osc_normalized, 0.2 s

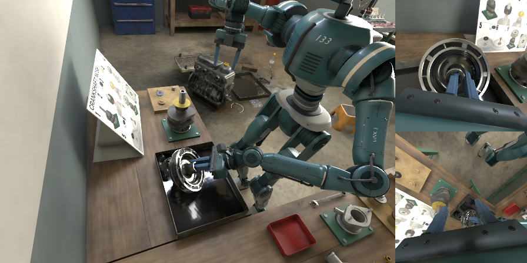R 365 -111 315, 13 18 -97, -79 62 1, 64. L 567 170 91, 77 -40 -49, -46 -89 0, 14. Base. Camera 762 573 699, -31 -65 -70, -94 33 11

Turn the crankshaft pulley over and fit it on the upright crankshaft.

[0.076, 0.164, -0.008, 0.085, -0.062, 0.105, -0.16, -0.050, 0.030, 0.003, -0.078, -0.150, -0.003, 1.00, 0.000, 0.000, 0.000]
